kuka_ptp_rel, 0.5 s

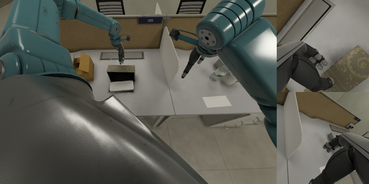R joints 83 -5 -65 96 36 -114 77, 466 81 334, 0 0 -100, 100 0 0, 96, tips 15 -12 123, 21 106 124, 4 106 125. L joints -52 114 22 83 108 -52 46, 414 503 140, -42 -37 -83, -61 -55 56, 33, tips 15 -23 124, 21 -71 125, 4 -71 125. Torso joints 320. Camera 113 46 609, 37 35 -86, 69 -73 0

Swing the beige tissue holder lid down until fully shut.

L: PTP_REL {A1 -5.86, A2 1.61, A3 1.82, A4 -2.87, A5 3.12, A6 2.19, A7 -2.18}
L: GRIP(32.4)
